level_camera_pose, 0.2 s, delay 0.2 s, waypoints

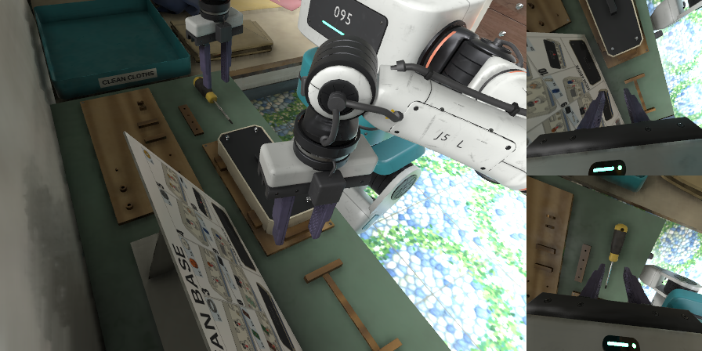R -77 512 790, 1 100 -1, 78 0 63, 44. L 88 429 281, 0 100 0, 97 0 25, 45. Base. Camera 583, 7 74 67, 100 -9 0
R481628447501600499578500563044 L522607320500600500597500525045 B500500500

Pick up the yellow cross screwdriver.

R477632451501600500582500558044
